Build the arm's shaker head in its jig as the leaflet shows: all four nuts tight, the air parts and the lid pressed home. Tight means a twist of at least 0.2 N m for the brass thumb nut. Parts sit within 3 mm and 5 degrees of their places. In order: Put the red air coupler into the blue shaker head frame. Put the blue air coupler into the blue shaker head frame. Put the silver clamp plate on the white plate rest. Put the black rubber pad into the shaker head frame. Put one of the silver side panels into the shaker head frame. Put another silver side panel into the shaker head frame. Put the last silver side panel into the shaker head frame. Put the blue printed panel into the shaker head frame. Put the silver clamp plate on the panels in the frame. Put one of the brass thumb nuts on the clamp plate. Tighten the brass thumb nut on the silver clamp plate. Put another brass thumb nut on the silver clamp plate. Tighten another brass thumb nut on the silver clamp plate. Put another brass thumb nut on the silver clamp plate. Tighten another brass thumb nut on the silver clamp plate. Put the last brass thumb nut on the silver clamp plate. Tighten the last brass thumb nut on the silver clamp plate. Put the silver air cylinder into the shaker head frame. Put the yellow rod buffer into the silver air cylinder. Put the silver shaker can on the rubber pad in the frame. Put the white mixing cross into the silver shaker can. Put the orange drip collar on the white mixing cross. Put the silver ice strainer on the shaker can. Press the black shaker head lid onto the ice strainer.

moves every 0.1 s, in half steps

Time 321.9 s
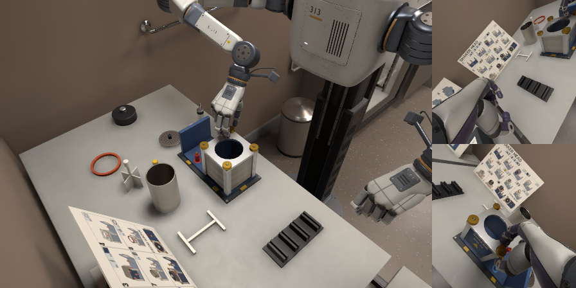C545 R506662424499600500441499419036t515521624i524573625m506573625r490541566l478539560e464586499 L579645337500600500597500524020t517477606i517428608m506456574r490460566l478461559e682592360

hold
Rt500504500i500495500m500496500
hold
Rt500504500i500495500m500496500
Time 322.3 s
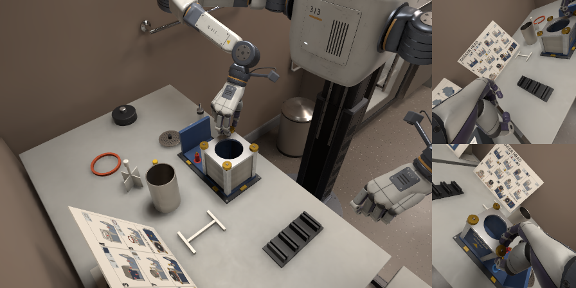C545 R506662424500600500441499419029t515524624i524568625m506569625r490541566l478539560e464586499 L579645337500600500597500524020t517477606i517428608m506456574r490460566l478461559e682592360

Rt500503500i500495500m500496500
Rt500503500i500495500m500496500
Rt500503500i500495500m500496500
Rt500504500i500495500m500496500
